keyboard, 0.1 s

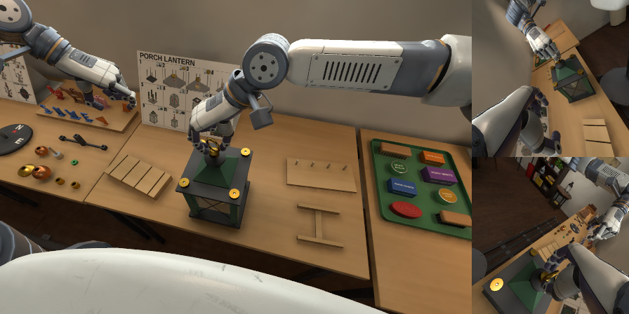R -52 376 291, 1 100 0, -100 1 -4, 23, tips 15 27 124, 24 63 125, 7 67 125, -10 40 66, -21 40 59. L -293 347 387, 0 100 0, -100 0 -1, 37, tips 15 -11 113, 15 -82 113, 6 -43 74, -10 -40 66, -22 -39 60. Base. Head 14 55. Camera 1450, 0 82 57, 100 0 0

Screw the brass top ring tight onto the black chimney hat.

R> e7 x23 thumb 0 3 -2 middle 0 -1 0
